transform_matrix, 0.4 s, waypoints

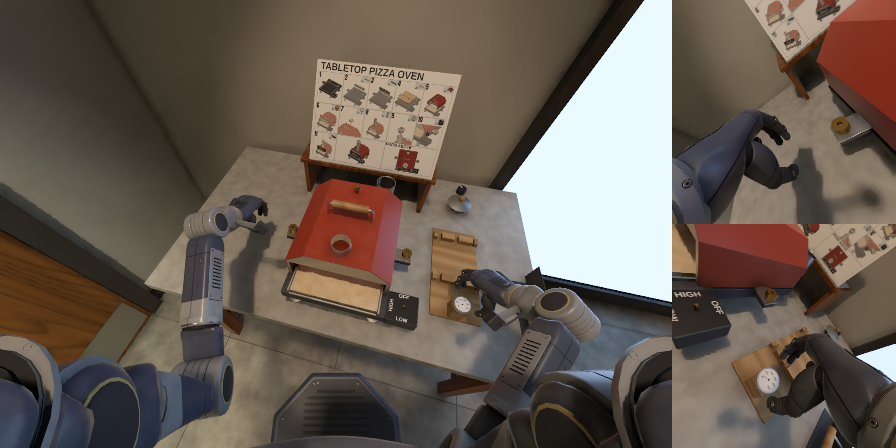R 348 -348 112, 0 0 -100, 96 26 0, 62, tips 15 8 124, 23 85 125, 6 85 125, -10 41 66, -22 39 59. L 577 232 143, 21 -4 -98, -96 17 -21, 39, tips 15 -20 124, 24 -74 125, 6 -74 125, -10 -41 66, -21 -39 59. Base. Head 0 53. Camera 106 0 763, 60 0 -80, 0 -100 0
right matrix: -0.265 0.964 -0.003 0.348 0.964 0.265 -0.002 -0.348 -0.001 -0.004 -1.000 0.112; gripper: 0.062; thumb: 0.015 0.008 0.124; index: 0.023 0.085 0.125; middle: 0.006 0.085 0.125; ring: -0.010 0.041 0.066; little: -0.022 0.039 0.059
left matrix: -0.174 -0.963 0.205 0.577 -0.985 0.170 -0.037 0.232 0.001 -0.208 -0.978 0.143; gripper: 0.039; thumb: 0.015 -0.020 0.124; index: 0.024 -0.074 0.125; middle: 0.006 -0.074 0.125; ring: -0.010 -0.041 0.066; little: -0.021 -0.039 0.059
base: 0.000 0.000 0.000
head: 0.001 0.932

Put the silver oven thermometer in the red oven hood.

right matrix: -0.265 0.964 -0.003 0.344 0.964 0.265 -0.002 -0.345 -0.001 -0.004 -1.000 0.073; middle: 0.006 0.086 0.125; little: -0.021 0.039 0.059
left matrix: -0.174 -0.964 0.203 0.578 -0.985 0.170 -0.037 0.232 0.001 -0.206 -0.979 0.143; gripper: 0.038; thumb: 0.016 -0.020 0.124; middle: 0.006 -0.073 0.125
head: 0.003 0.931
